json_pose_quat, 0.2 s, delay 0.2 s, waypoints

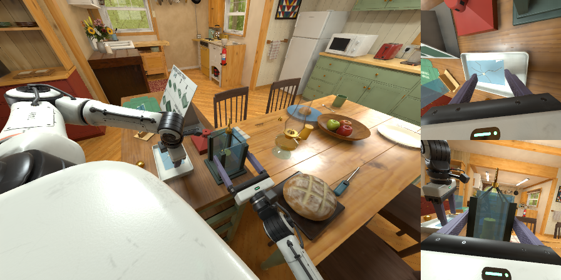R 439 259 110, 33 93 17, 94 -33 0, 112. L 307 462 47, 12 44 -89, -23 -86 -45, 80. Base. Head 45 41. Camera 130 59 499, 53 53 -66, 70 -71 0
{"right": {"position": [0.439, 0.259, 0.110], "rotation": [0.442, -0.525, -0.371, -0.625], "gripper": 0.112}, "left": {"position": [0.307, 0.462, 0.047], "rotation": [0.230, -0.964, 0.128, -0.031], "gripper": 0.080}, "base": [0.000, 0.000, 0.000], "head": [0.780, 0.722]}

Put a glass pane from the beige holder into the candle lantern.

{"right": {"rotation": [0.442, -0.528, -0.374, -0.622], "gripper": 0.105}, "left": {"position": [0.309, 0.472, 0.071], "rotation": [0.231, -0.964, 0.126, -0.030]}, "head": [0.765, 0.717]}
